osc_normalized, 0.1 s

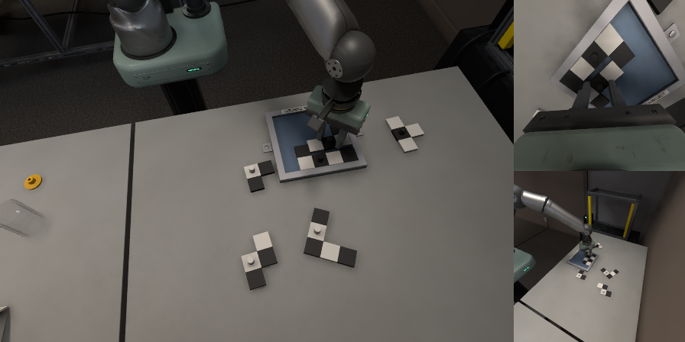R 485 411 879, 0 0 -100, -65 -76 0, 34. Camera 857 225 1447, -49 2 -87, 17 98 -8

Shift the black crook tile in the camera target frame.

[0.000, 0.000, 0.000, 0.000, 0.000, 0.000, 1.00]
